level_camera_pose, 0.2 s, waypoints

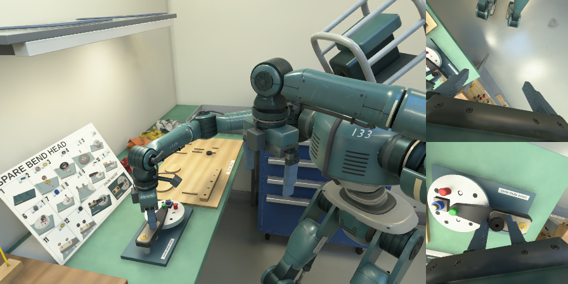R -203 578 693, 0 100 -1, 24 -1 -97, 36. L 101 335 528, 0 100 0, 53 0 -85, 110. Base. Camera 662, -2 43 90, 100 4 0
R449645423500600499524499403036 L525584382500600500553500415110 B500500500

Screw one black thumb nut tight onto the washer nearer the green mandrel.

R449645423500600499566499425036
